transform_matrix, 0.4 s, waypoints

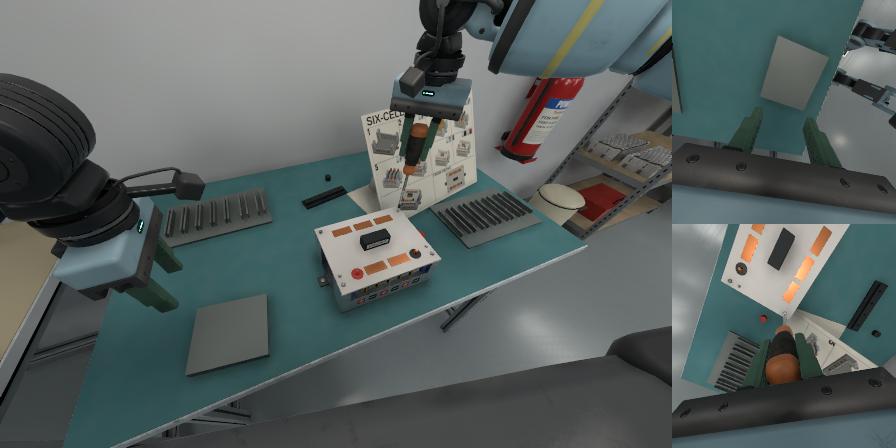R 558 -222 256, -1 0 -100, 56 83 -1, 29. L 371 195 193, -1 0 -100, -98 -21 1, 52. Base. Head -9 47. Camera 186 -12 477, 67 -10 -73, -15 -99 0
right matrix: -0.831 0.557 -0.012 0.558 0.557 0.831 0.000 -0.222 0.010 -0.007 -1.000 0.256; gripper: 0.029
left matrix: 0.208 -0.978 -0.009 0.371 -0.978 -0.208 0.002 0.195 -0.004 0.009 -1.000 0.193; gripper: 0.052
base: 0.000 0.000 0.000
head: -0.151 0.821

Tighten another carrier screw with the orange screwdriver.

right matrix: -0.943 -0.333 -0.008 0.558 -0.333 0.943 -0.010 -0.224 0.011 -0.007 -1.000 0.256; gripper: 0.000
left matrix: 0.207 -0.978 -0.012 0.372 -0.978 -0.207 -0.001 0.194 -0.002 0.012 -1.000 0.193
base: 0.000 0.001 0.001
head: -0.148 0.821
